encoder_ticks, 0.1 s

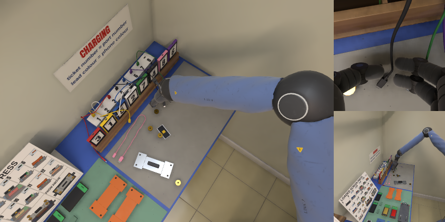R joints -4 123 -56 90 -27 16 -114, 352 -1071 845, 5 -27 -96, -88 -46 8, 15, tips 0 -20 158, 15 17 160, -15 17 160. Torso joints 596. Base. Camera 427 -610 1880, -8 -35 -94, -98 19 1
2006,3444,1414,3077,1739,2227,746,15,0,-20,158,15,17,160,-15,17,160,596,0,0,2048

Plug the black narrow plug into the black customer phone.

2006,3444,1414,3077,1739,2227,746,17,0,-21,159,15,19,160,-15,19,160,596,0,0,2048
